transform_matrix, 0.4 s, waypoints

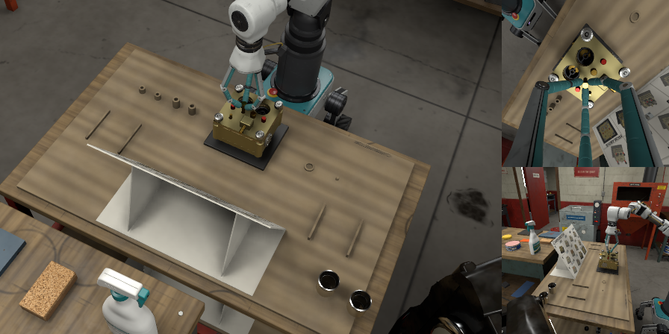R 616 100 148, 0 0 -100, 96 27 0, 10, tips 0 -12 200, 10 6 199, -10 5 199. Base. Camera 1451 535 1250, -51 -24 -83, -51 86 7
matrix: -0.267 0.964 0.000 0.616 0.964 0.267 0.001 0.100 0.001 0.001 -1.000 0.148; gripper: 0.010; thumb: 0.000 -0.012 0.200; index: 0.010 0.006 0.199; middle: -0.010 0.005 0.199
base: 0.000 0.000 0.000

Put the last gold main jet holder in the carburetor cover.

matrix: -0.267 0.964 0.002 0.615 0.964 0.267 0.001 0.099 0.000 0.002 -1.000 0.151; gripper: 0.000; thumb: 0.000 -0.011 0.199; index: 0.009 0.005 0.199; middle: -0.009 0.005 0.199
